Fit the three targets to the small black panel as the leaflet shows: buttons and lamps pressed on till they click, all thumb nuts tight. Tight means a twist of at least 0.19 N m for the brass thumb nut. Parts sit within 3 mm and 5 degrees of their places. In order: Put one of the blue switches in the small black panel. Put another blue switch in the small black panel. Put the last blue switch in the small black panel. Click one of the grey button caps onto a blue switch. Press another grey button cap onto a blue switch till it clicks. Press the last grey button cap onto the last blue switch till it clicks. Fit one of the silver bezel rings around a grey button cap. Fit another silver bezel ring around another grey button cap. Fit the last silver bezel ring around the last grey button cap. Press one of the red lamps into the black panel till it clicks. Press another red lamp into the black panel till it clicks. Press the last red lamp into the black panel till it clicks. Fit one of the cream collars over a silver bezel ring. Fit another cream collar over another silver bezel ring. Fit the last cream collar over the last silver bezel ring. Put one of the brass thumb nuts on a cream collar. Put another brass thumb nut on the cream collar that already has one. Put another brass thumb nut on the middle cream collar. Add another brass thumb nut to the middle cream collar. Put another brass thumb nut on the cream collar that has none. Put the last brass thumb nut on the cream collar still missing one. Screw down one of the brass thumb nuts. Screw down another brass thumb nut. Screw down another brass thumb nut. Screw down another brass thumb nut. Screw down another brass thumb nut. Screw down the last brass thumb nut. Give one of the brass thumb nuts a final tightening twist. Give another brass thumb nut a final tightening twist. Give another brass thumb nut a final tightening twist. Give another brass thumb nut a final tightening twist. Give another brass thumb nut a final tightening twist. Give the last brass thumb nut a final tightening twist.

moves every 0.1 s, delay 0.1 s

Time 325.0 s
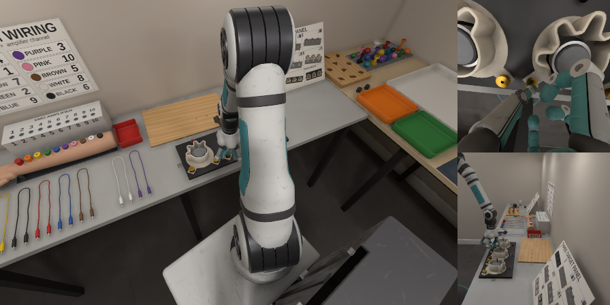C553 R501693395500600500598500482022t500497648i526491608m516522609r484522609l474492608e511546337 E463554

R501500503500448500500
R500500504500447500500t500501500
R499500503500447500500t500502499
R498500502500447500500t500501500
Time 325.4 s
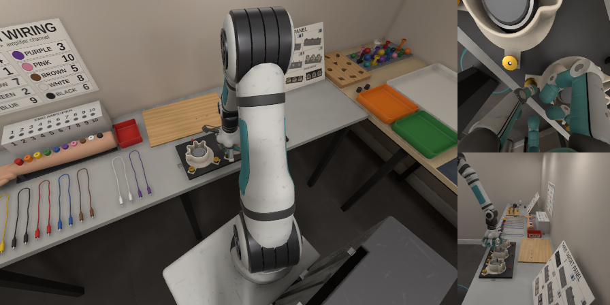C553 R501693396500600500582500557021t500498647i526491608m516522609r484522609l474492608e511547338 E463554

R498500502500447500500t500502499
R497499501500446500500
R497499500500446501500
R497499500500447501500
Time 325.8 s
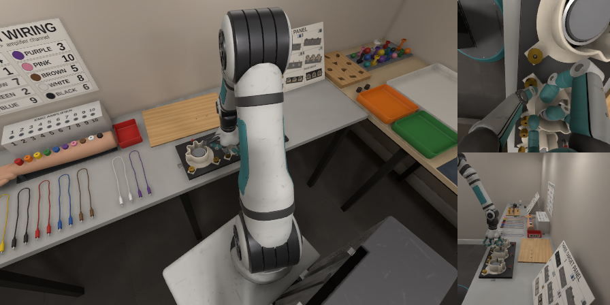C553 R499693397500600500516500599020t500500647i526491608m516522609r484522609l474492608e510547339 E463554

R497499499500447500500
R497500498500446500500
R497500497500446500500
R498499497500447500500
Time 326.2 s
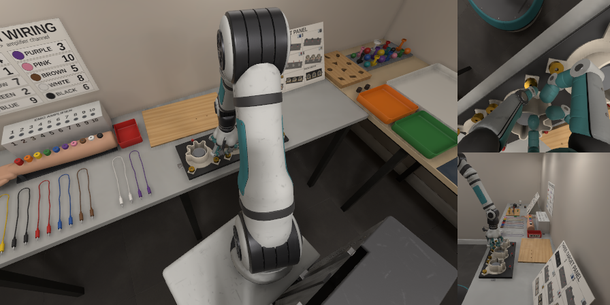C553 R498693396500600500440500580020t500500646i526491608m516522609r484522609l474492608e509547339 E463554

R498499497500447500500
R499499496500446501500
R500499496500446501500
R500500496500450500500
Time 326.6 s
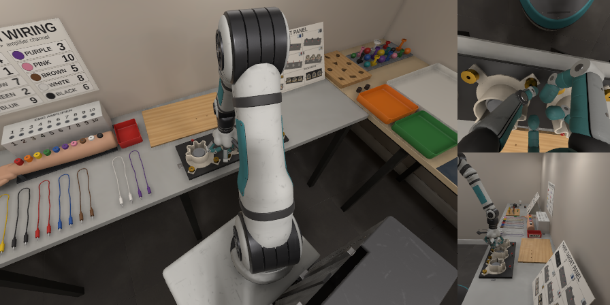C553 R497693395500600500401500513020t500500646i526491608m516522609r484522609l474492608e509547338 E463554

R500503497500469500500
R500505498500493500500
R501505500500521500500
R500505502500542500500
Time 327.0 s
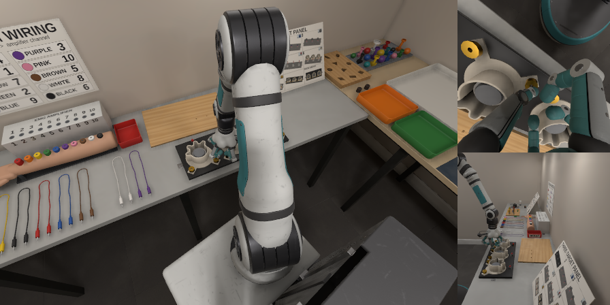C553 R497693395500600500400500498021t500502645i526491608m516522609r484522609l474492608e509547339 E463554

R500504503500553500500
R501504504500555500500t500497502
R502504504500555500500t500496502
R502504503500555500500t500495503
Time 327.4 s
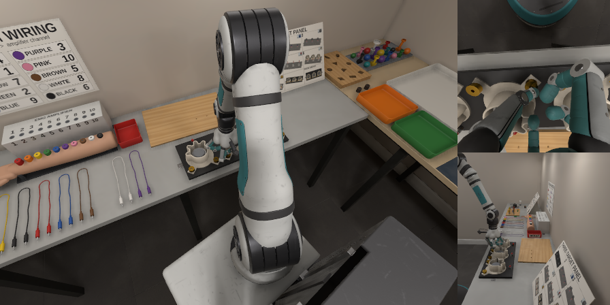C553 R498693396500600500428500569022t500503645i526491608m516522609r484522609l474492608e509548339 E463554

R503504503500555500500
R504504502500555500500
R505504501500555500500t500494504
R505504500500555500500
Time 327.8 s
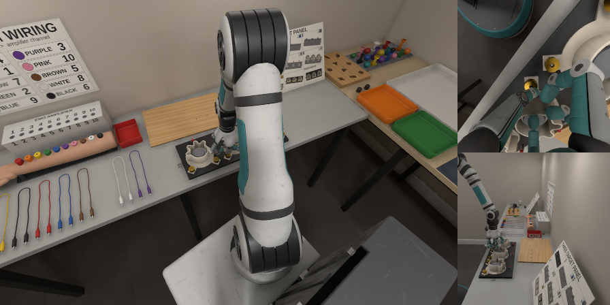C553 R499693397500600500499500600022t500502645i526491608m516522609r484522609l474492608e510548340 E463554

R505504499500555500500t500493504
R505504498500555500500t500494503
R504504497500555500500t500491504
R504504496500555500500t500493503
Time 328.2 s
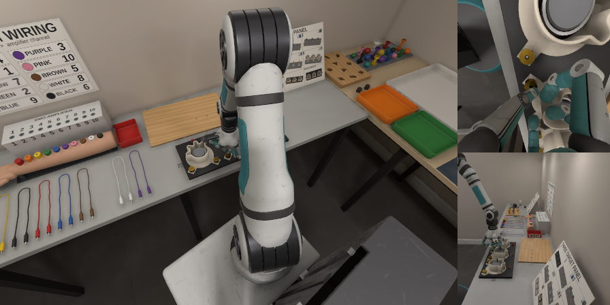C553 R500693397500600500571500570022t500503645i526491608m516522609r484522609l474492608e511547339 E463554

R503504496500555500500t500492504
R503505495499555500500t500492504
R502505494499554500500t500491504
R501505494499553500500t500491505
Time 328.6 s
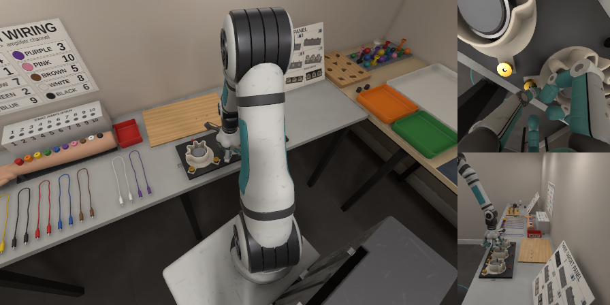C553 R501693396500600500600500498021t500502645i526491608m516522609r484522609l474492608e511547338 E463554

R500506494499552500500
R499506493499552500500
R498507493499553500500t500489506
R498507493499552500500
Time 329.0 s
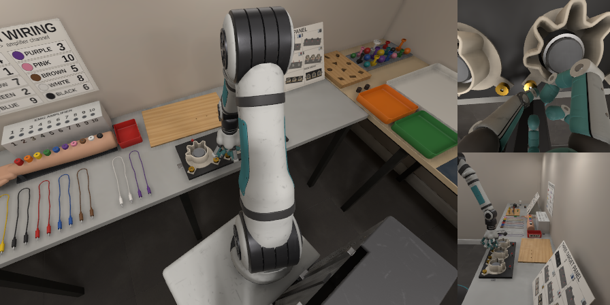C553 R500694395500600501563501423023t500504645i526491608m516522609r484522609l474492608e510547338 E463554

R498507493499537500500t500489505
R498508494499517500500
R498508495t500489505
Rt500486506
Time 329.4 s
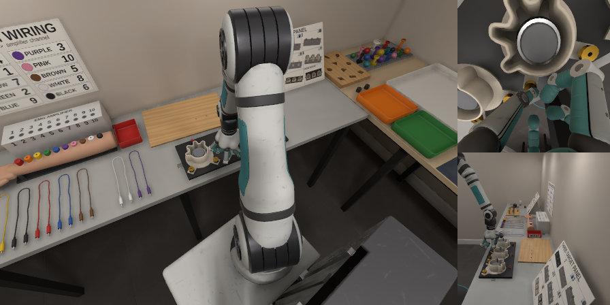C553 R500694394500600501544501410022t500503645i526491608m516522609r484522609l474492608e510547338 E463554

Rt500486507
R499498495t500485507
R500486496t500487507
R503483501500487500500t500489505
R509487504500469500500t500505498
